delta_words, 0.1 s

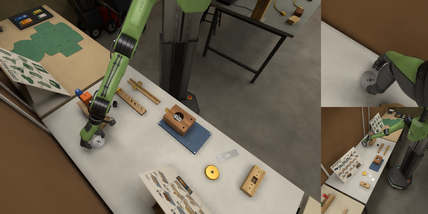R -319 779 300, 1 100 0, -75 0 -67, 58, tips 15 10 124, 24 84 125, 6 84 126, -10 40 66. Base. Camera 806, 0 84 54, 100 -1 0

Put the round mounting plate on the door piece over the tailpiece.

R right 1 tipaway 0 open 7t500496500i500503500m500503500r500500500 B500500500
